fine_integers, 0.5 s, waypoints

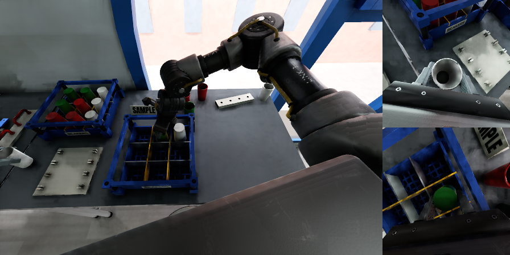R 500 2 929, 17 30 -94, 87 -50 0, 48. L 555 569 929, 34 -58 -74, -87 -50 0, 57. Base. Head -17 54. Camera 120 -20 1450, 56 -17 -81, -29 -96 0
49953,234,92902,-25404,-14690,-4486,4847,55502,56893,92903,22795,-13220,8841,5651,0,0,0,-2988,9487

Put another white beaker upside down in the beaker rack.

49907,177,96343,-25140,-14594,-4878,6848,54991,51134,100353,21975,-10485,7787,4651,-3,1,-1,-2993,9486
